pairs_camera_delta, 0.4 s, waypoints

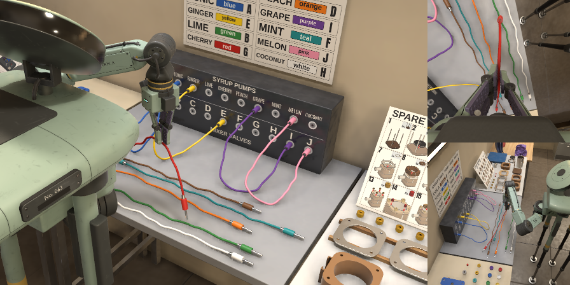R -141 -15 1372, -4 85 52, -79 29 -54, 4. Base. Camera 923, 4 -85 -52

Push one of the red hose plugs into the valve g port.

position x=+9 y=+4 z=-8 rotation rx=+0.5 ry=-10.1 rz=-6.1 grip=-4
